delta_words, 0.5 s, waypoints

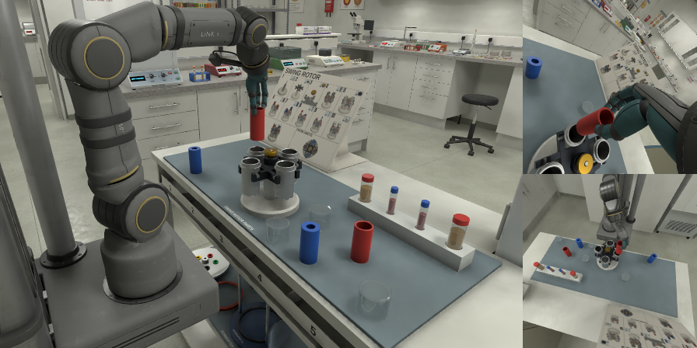R -10 218 862, 0 100 0, 27 0 96, 30, tips 13 18 105, 18 60 105, 4 60 105. Base. Camera 462, 0 42 91, 100 -1 0

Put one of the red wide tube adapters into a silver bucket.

R left 1 down 14 near 11 tipaway 0 close 15t501515497i499490498m500495499 B500500500
